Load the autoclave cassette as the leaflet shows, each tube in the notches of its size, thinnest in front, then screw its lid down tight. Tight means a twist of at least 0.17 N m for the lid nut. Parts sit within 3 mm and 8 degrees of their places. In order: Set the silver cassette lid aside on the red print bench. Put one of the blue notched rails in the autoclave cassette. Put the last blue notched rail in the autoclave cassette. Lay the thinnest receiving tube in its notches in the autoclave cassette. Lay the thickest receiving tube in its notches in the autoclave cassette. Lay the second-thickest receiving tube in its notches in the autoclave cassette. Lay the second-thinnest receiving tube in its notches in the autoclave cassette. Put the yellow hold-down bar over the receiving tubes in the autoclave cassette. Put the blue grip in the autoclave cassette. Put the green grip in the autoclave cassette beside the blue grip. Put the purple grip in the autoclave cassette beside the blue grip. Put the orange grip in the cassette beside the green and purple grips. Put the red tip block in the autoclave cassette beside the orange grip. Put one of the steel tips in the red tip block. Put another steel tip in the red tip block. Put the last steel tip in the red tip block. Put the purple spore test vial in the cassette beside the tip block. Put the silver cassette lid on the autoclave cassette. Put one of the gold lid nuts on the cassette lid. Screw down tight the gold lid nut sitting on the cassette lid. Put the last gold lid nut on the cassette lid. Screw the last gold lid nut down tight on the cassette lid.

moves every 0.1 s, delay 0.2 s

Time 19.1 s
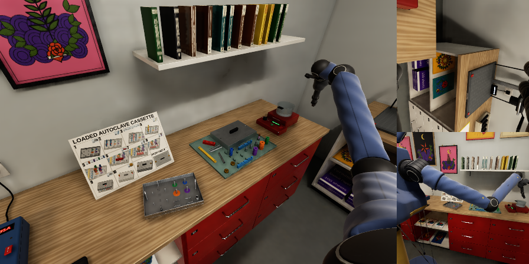C536 R679606499559562553550422536152t500408677i515590678m485590678e641615348

R480487521500486495500e504483506
R476486523500484494500e505480506
R473485524499482494500e503480507
R471486525499481493500e502480508
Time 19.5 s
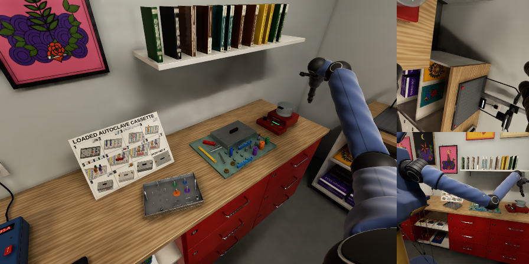C536 R672603507554559560539419544152t500408677i515590678m485590678e641610351

R470486525499479493500e503479507
R469487524499478492500e503478507
R469486522498477492500e504477506
R469488519498476491500e504477506
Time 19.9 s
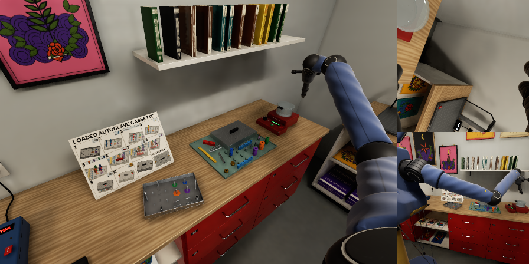C536 R660598519542556571518418554152t500408677i515590678m485590678e642602354

R470489516498476491500e504477505
R472491513498476491500e505476503
R474493509498476492500e504477503
R478494505498477492500e504479502
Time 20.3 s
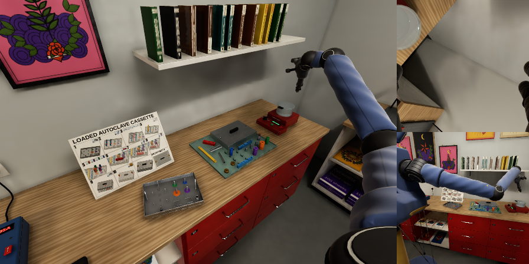C536 R648594528526554580489419558152t500408677i515590678m485590678e644592356

R480496502498478493500e504478502
R484497499498479493500e504480501
R487498495498479494500e504481500
R490499493499480495500e504484499
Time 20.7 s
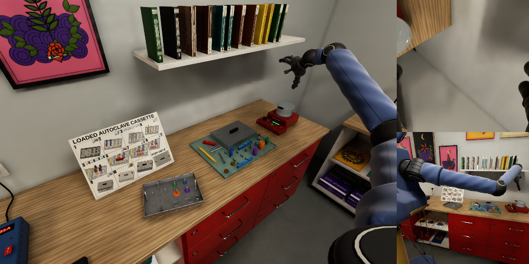C536 R638593532506555584461424552152t500408677i515590678m485590678e647583356

R493499491499482495500e503484500
R496501489498484496500e502485500
R497501488498485496500e501487500
R499501488499487497500e500491502
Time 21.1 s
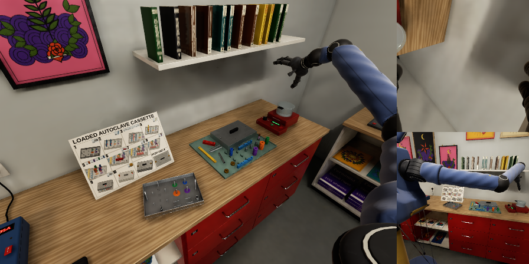C536 R633594530489556582442430541152t500408677i515590678m485590678e650575354

R500500488499489498500e500491501
R501500489499490499500e499490502
R501499490499492499500
R501499491500494499500
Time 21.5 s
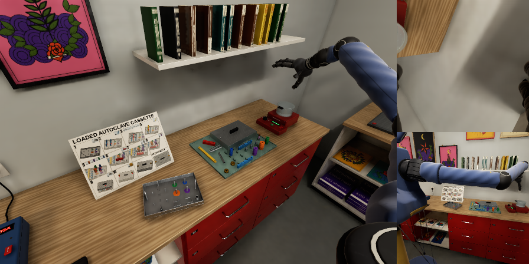C536 R633595526477559578432433530152t500408677i515590678m485590678e653570352

R500499493500496499500
R500499495500497500500
hold
hold
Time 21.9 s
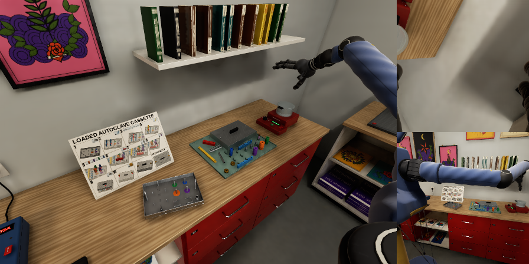C536 R633595523471559575428435524152t500408677i515590678m485590678e654568351

R499498498
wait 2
R498498498500500499500
R495499498500499499500
R490501497499497498500e493497507
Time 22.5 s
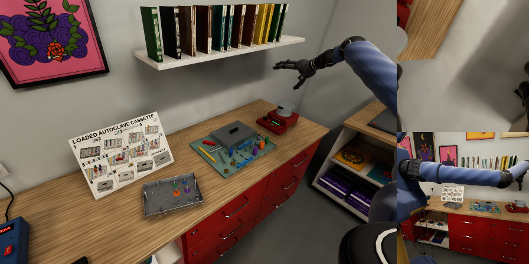C536 R633596523469559575428434523152t500408677i515590678m485590678e654568351

R486502497499496497500
R481502496499496497500
R477505495499494496500
R474506495499493495500e491498510
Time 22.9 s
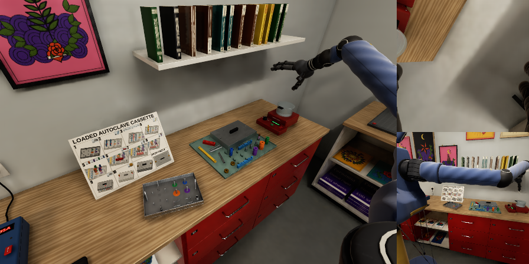C536 R630597523469561573426437521152t500408677i515590678m485590678e653566352

R470507495498492495500e489495510
R466507493498491495500e489495511
R464509492498490494500e488496512
R463510491498489493500e487495514
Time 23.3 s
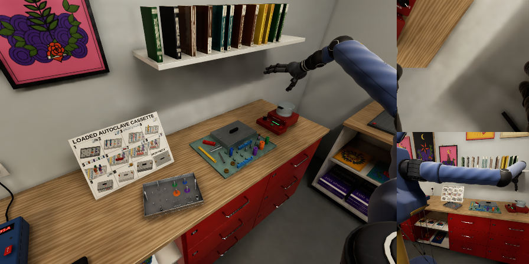C536 R619600521466564569420442515152t500408677i515590678m485590678e651565354

R460511489498487492500e486495513
R459511487497487491500e486494514
R460512485497487491500e485493515
R459512483497486491500e485491514
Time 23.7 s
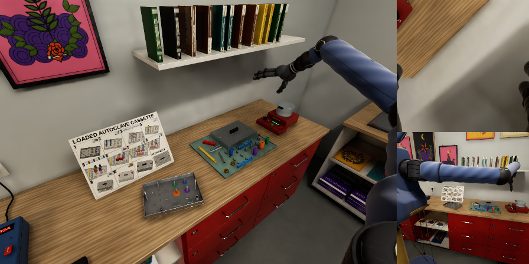C536 R603605518462569561413451503152t500408677i515590678m485590678e648563357

R459512481497485491500e485489514
R462515478497485490500
R464514478496485490500e484488514
R466514477496485490500e485483513
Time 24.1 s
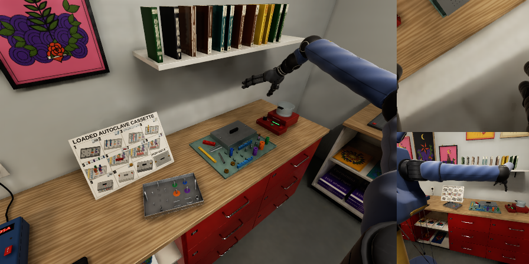C536 R587612511461577551408462487152t500408677i515590678m485590678e645559361

R470513475496484489500e484483513
R473513473496484489500e485486512
R477513473496485490500e484485512
R481513472496486490500e486484510
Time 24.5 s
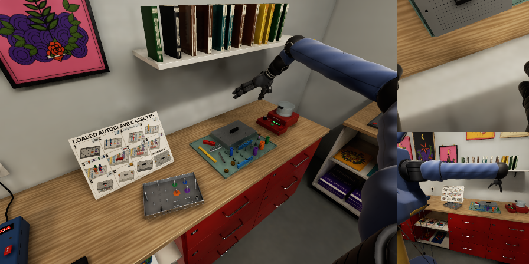C536 R573619502463584539409475468152t500408677i515590678m485590678e641554364

R485511472495486490500e487484509
R489511472495486490500e486483509
R491509472495487490500e486484509
R495509472495488490500e488485507
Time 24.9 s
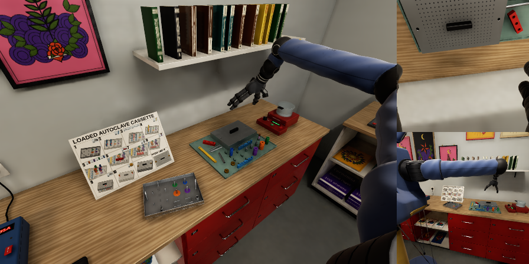C536 R566625490469591527414486450152t500408677i515590678m485590678e637547367

R498508473495488490500e488482506
R502507474495489491500e488483506
R504505475495490491500e489484505
R506504476495491492500e490484504
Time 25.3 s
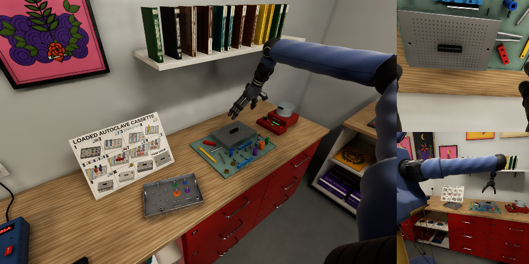C536 R564630479479596517424494436152t500408677i515590678m485590678e634540368

R507503478495492493500e490485504
R508502480496493493500e491488504
R508501481496493493500e491489504
R508501482496494494500e492490503
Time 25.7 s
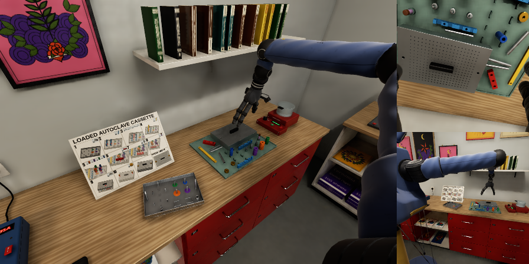C536 R567633470488599509433498426152t500408677i515590678m485590678e632532369

R508500484497495495500e493491503
R508500486497496496500e493492503
R506499489497497496500e493494503
R505499491498498497500e494496503
